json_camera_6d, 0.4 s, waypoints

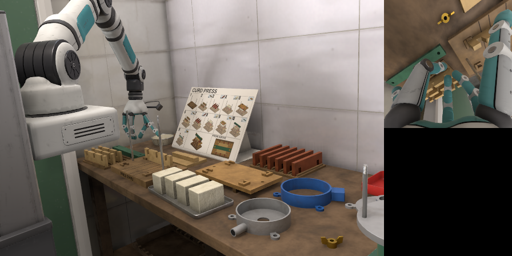R -232 31 1436, 1 100 9, -75 7 -66, 18, tips 0 -17 146, 110 -35 132, 10 14 147, -10 14 147, -112 -37 130. Base. Camera 423, -9 -97 -21
{"arm": {"position": [-0.232, 0.031, 1.436], "rotation": [0.660, 0.065, -0.748, -0.751, 0.067, -0.657], "gripper": 0.018, "thumb": [0.000, -0.017, 0.146], "index": [0.110, -0.035, 0.132], "middle": [0.010, 0.014, 0.147], "ring": [-0.010, 0.014, 0.147], "little": [-0.112, -0.037, 0.130]}, "base": [0.000, 0.000, 0.000]}

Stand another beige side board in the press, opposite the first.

{"arm": {"position": [-0.331, 0.060, 1.455], "rotation": [0.684, 0.093, -0.723, -0.728, 0.045, -0.684], "gripper": 0.018, "thumb": [0.000, -0.017, 0.146], "index": [0.114, -0.037, 0.128], "middle": [0.010, 0.013, 0.146], "ring": [-0.010, 0.014, 0.146], "little": [-0.112, -0.036, 0.130]}, "base": [0.000, 0.000, 0.000]}
